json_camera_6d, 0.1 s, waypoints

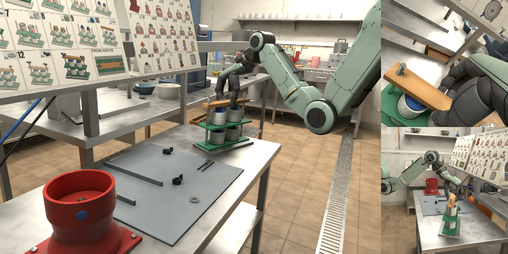R 148 -106 1115, -5 95 30, -60 -27 75, 30, tips 20 32 149, 31 81 150, 9 81 150, -13 51 68. Base. Camera 442, 4 -95 -31
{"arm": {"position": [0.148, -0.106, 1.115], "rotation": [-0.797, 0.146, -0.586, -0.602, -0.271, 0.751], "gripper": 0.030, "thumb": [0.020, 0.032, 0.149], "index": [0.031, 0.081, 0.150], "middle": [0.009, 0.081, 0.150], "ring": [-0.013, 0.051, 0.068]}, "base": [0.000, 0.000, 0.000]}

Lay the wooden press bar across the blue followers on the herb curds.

{"arm": {"position": [0.148, -0.107, 1.115], "rotation": [-0.797, 0.146, -0.586, -0.601, -0.272, 0.751], "gripper": 0.018, "thumb": [0.020, 0.032, 0.149], "index": [0.031, 0.081, 0.150], "middle": [0.009, 0.081, 0.150], "ring": [-0.013, 0.051, 0.068]}, "base": [0.000, 0.000, 0.001]}
